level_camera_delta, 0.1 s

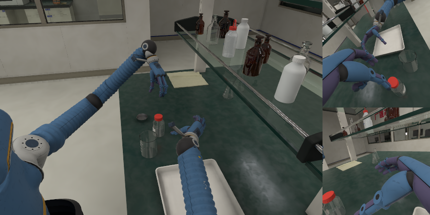R 107 638 784, -31 52 80, 84 -25 48, 116, tips 15 -27 139, 23 111 142, 6 111 142, -11 112 137. L -41 569 999, -12 97 -20, -65 7 75, 73, tips 20 -17 145, 23 -105 142, 6 -105 142, -9 -23 72. Camera 846, 0 56 83, 100 0 0

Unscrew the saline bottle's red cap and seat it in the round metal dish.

R488523536494494501500 L510514496508526499499t500501500i500500500m500500500r500500500
